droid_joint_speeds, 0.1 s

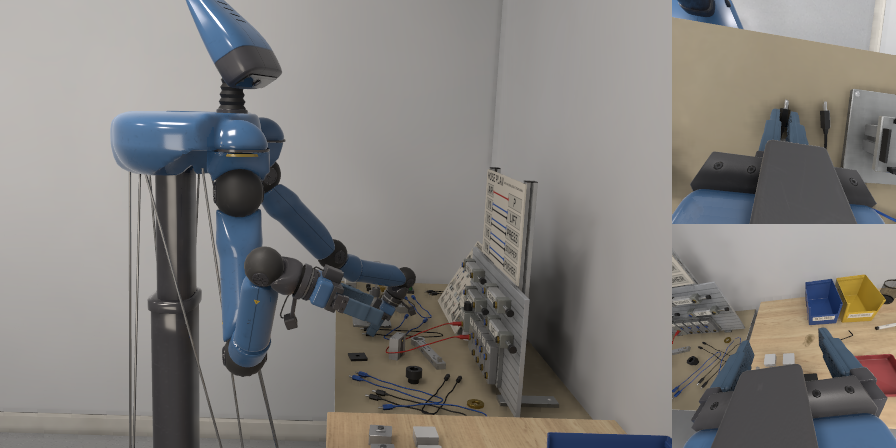R joints 72 9 139 69 -103 -33, 377 -468 402, 92 13 -37, 14 -99 0, 94. L joints 33 38 38 -16 -100 145, 436 522 20, -48 2 -88, 4 100 0, 14. Torso joints 725. Base. Camera 313 -1735 785, -1 99 -17, 100 1 3

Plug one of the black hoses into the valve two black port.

[0.00, 0.00, 0.00, 0.00, 0.00, 0.00, 0.00, -0.13, 0.03, 0.28, -0.30, -0.39, -0.42, 1.00, 0.000, 0.000, 0.000, 0.00]
